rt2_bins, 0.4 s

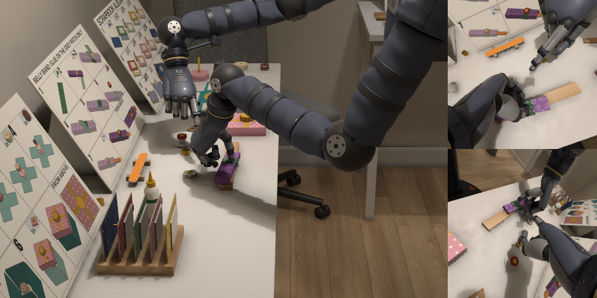R 566 -176 66, 2 -8 -100, -26 96 -8, 0, tips 33 78 95, 27 140 100, 5 40 64, -10 37 59, -22 38 54. L 476 -39 33, -37 -31 -87, -91 -4 40, 13, tips 15 -26 125, 15 -65 125, 6 -43 74, -10 -40 66, -22 -39 60. Camera 341 1471 740, 8 -91 -41, -100 -7 -3

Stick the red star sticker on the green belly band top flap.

0 138 118 133 140 131 86 255 128 128 128 128 128 128 128 128 128 128 128 128 128 128 128 128 128 128 128 128 128 255 128 127 128 128 128 128 128 128 128 128 128 128 128 128 128
